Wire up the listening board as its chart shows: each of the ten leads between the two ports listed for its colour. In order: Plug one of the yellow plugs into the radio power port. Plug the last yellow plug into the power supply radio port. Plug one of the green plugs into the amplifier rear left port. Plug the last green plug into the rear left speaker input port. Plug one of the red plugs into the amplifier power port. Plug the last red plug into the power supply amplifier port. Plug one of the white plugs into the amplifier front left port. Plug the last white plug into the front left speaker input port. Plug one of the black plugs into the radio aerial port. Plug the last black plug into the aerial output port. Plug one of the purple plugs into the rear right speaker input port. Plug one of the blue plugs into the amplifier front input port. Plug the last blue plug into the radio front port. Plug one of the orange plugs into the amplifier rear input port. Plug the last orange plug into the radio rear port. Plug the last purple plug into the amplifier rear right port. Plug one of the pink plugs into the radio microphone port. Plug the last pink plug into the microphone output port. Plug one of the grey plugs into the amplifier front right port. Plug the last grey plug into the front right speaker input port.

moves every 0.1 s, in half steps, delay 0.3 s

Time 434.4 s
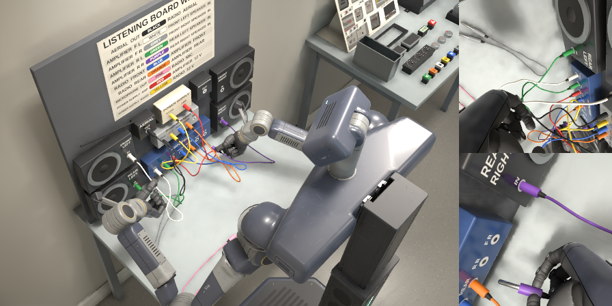C553 R494873530417546470523579557002t519534606i520556608m507545562r490543555l478542550e602851509 L454828460545505589507400502013t518472606i518433608m507456574r490460566l479461559e479835365

R473508513488514499500e474486521
R465508526
R476504521
Rt500510495i501489494
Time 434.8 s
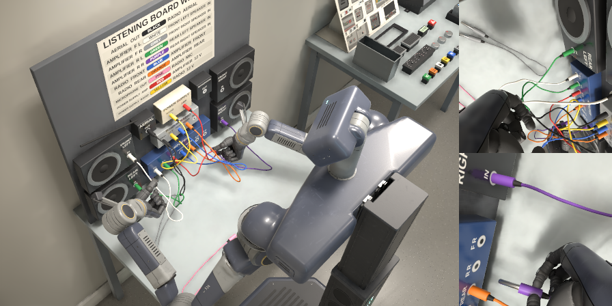C553 R492873527413544479535586537002t518534606i519556608m507545562r490543555l478542550e599851509 L454828460545505589507400502013t518472606i518433608m507456574r490460566l479461559e479835365

R504498500t500509496i501490495
Rt500508496i502491495
hold
Rt501509496
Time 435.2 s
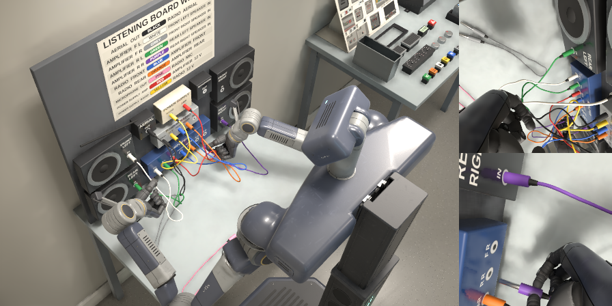C553 R487875531412544480536587535001t518534606i518556608m507545562r490543555l478542550e595849513 L453828461545505589507400502013t518472606i518433608m507456574r490460566l479461559e479835365

hold
R502500500
hold
hold
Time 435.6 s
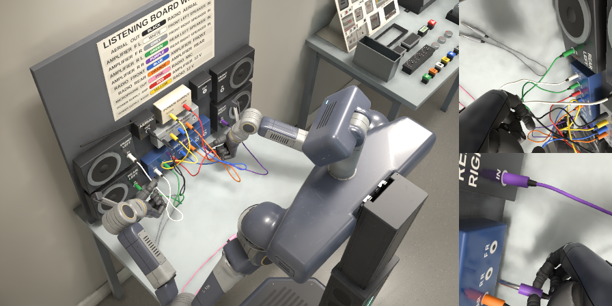C553 R487875531412544480535587535001t518534606i519556608m507545562r490543555l478542550e595849512 L454828460545505589507400502013t518472606i518433608m507456574r490460566l479461559e479835365

hold
R500500504505500491500
R499500508510498483500
R497500508512498478500
R495500509512498480500
R495500509507498489500
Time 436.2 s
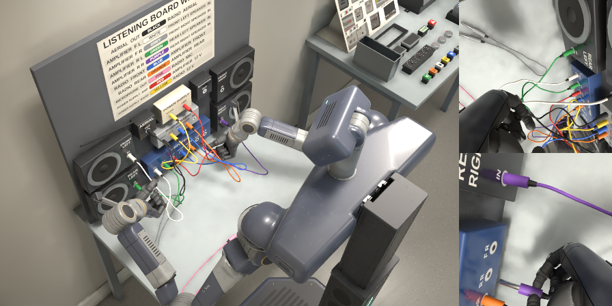C553 R487875532413546481538585536001t518534606i519556608m507545562r490543555l478542550e594848513 L454828460545505589507400502013t518472606i518433608m507456574r490460566l479461559e479835365

R495500507
R493498509
R489498511
R486498516
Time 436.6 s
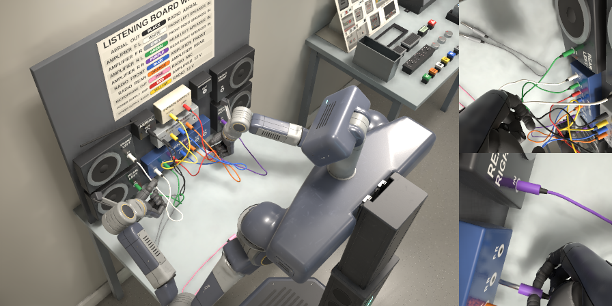C553 R486876534420558483547577543001t518534606i519556608m507545562r490543555l478542550e588844518 L453828460545505589507400502013t518472606i518433608m507456574r490460566l479461559e479835365

R484498518
R486498516e484482514
R486496516i502490494
R486496518t502511494i502488493
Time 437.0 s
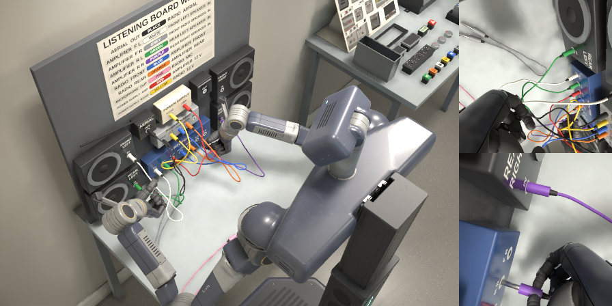C553 R483876536420558483547577543001t518534606i519556608m507545562r490543555l478542550e585842519 L454828460545505589507400502013t518472606i518433608m507456574r490460566l479461559e479835365

R488496514t502513493i502487492
R486494514t504515492i501485490
R486494514t505516492i501483489
R486494514t506518490i503481487
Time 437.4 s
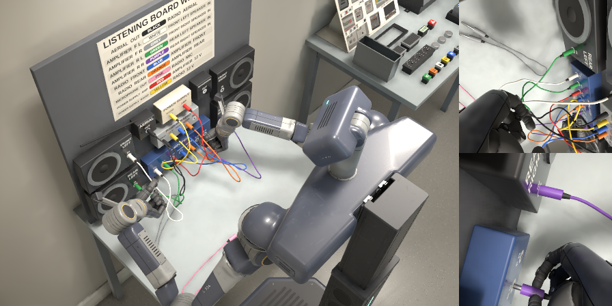C553 R481876539421559483548577543001t515535606i521557609m507545562r490543555l478542550e582839521 L454828460545505589507400502013t518472606i518433608m507456574r490460566l479461559e479835365

R486494514
R490494513i504482488
hold
hold
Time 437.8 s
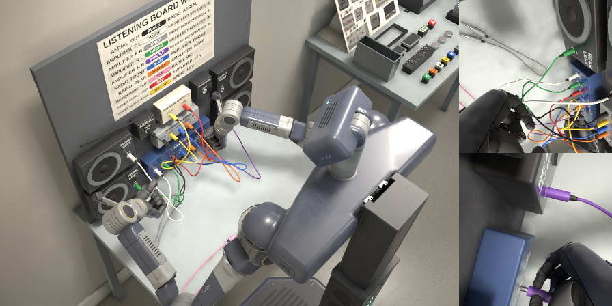C553 R479875540421559483548577543001t515535606i518557609m507545562r490543555l478542550e580838522 L454828460545505589507400502013t518472606i518433608m507456574r490460566l479461559e479835365

hold
R500494500t504513493i503486491
R502496496t502505498i501495497
Rt500499500i500501500
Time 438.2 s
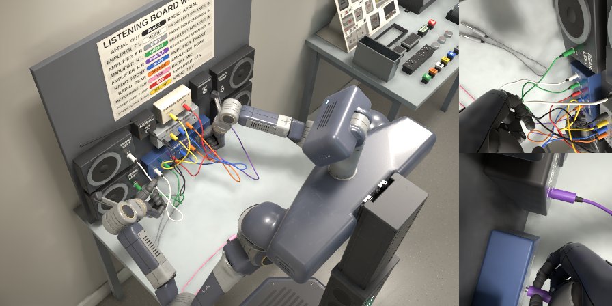C553 R478875541421559483548577543001t515535606i518557609m507545562r490543555l478542550e580838522 L454828460545505589507400502013t518472606i518433608m507456574r490460566l479461559e479835365

Rt500497501i500502500
Rt499496500i499503500
Rt500496501i500503500
R502498498t500499500i500502500
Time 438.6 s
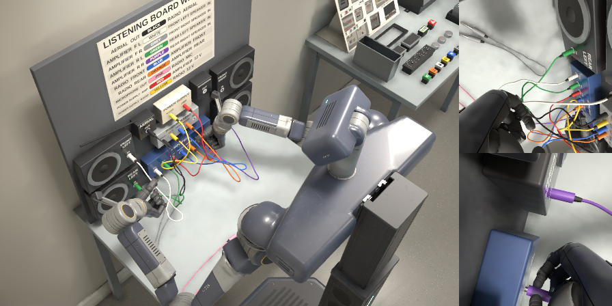C553 R478875541420558483547577543003t515534606i518559609m507545562r490543555l478542550e581838522 L454828461545505589507400502013t518472606i518433608m507456574r490460566l479461559e479835365

hold
R506498497502500502500t500501499
R509500491504500503500
R512502486505502505500
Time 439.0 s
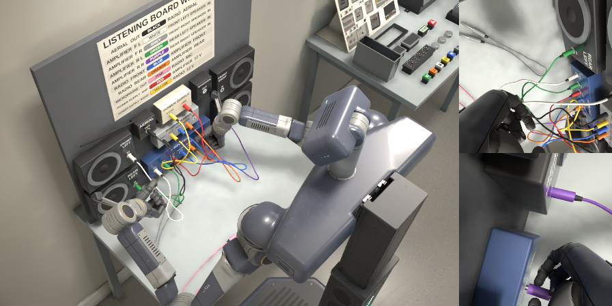C553 R478875541420558483547577543007t515531606i518562609m507545562r490543555l478542550e580838522 L454828460545505589507400502013t518472606i518433608m507456574r490460566l479461559e479835365

R512502486505502505500
R511500491505500505500
R505498495i500501499m500500501r500499501l500499501
hold
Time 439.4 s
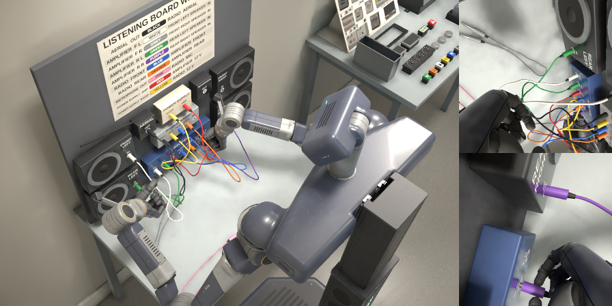C553 R479875539419556486545577545007t515532606i518562609m507545562r490543555l478542550e583840520 L454828460545505589507400502013t518472606i518433608m507456574r490460566l479461559e479835365

Rr500500501l500500501
hold
Rt502504501i500495500m500498511r500498510l501497508
hold
Ri500500499
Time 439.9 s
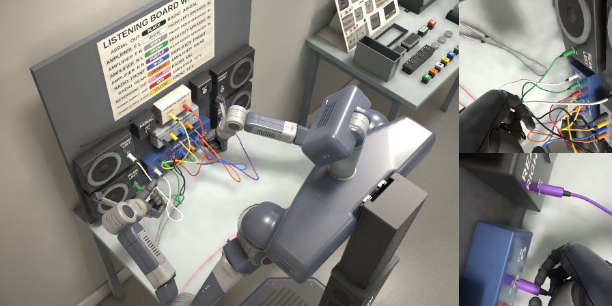C553 R480875538418555486544577546007t515532605i518563608m507545563r490542556l478542551e585842519 L454828460545505589507400502013t518472606i518433608m507456574r490460566l479461559e479835365

R502498500t501502500i500501499
Rt501501499i501495498
Rt501507495i502488495m500500497r500500497l500501498
Rt502513492i503483491l501500497
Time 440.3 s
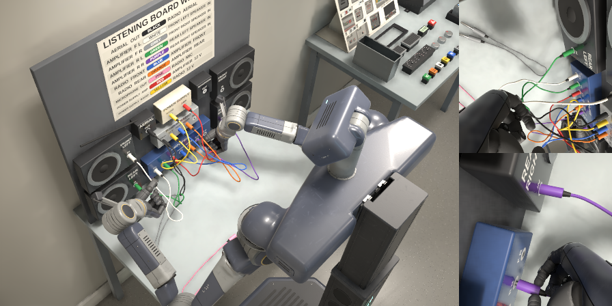C553 R480875538418555486544577546002t517535607i518561608m507543574r490540566l479539559e585842519 L454828460545505589507400502013t518472606i518433608m507456574r490460566l479461559e479835365

Rt502515491i504483490m500500497r500500497l501501497
Ri503483490m500500497r500500497l501501498
Rm500500497r500500497l501501498
Rt502515491m500500497r500500497l500500498
Rm500500497r500500497l500500498
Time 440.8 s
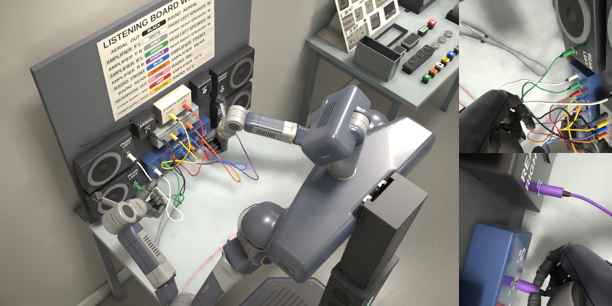C553 R480875538418555486544577546000t518537605i519559608m507543571r490540563l479539557e585842519 L454828460545505589507400502013t518472606i518433608m507456574r490460566l479461559e479835365

hold
R500498500i504482489m500500497r499501498l500501498
R496498502
R495496505
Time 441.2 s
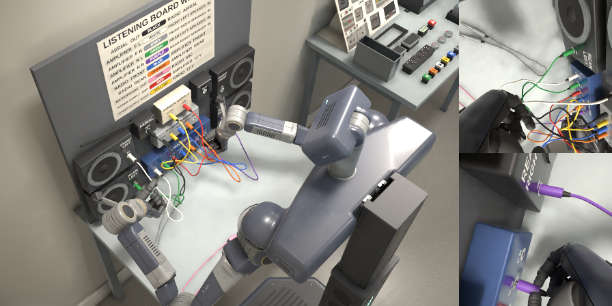C553 R480875538418555486544577546000t518537606i518559608m507543567r491540559l479540554e585842519 L454828460545505589507400502013t518472606i518433608m507456574r490460566l479461559e479835365

R495492507m500501498r500501499l500501499
R495490507
R495488509
R495488511m500501500r500501499
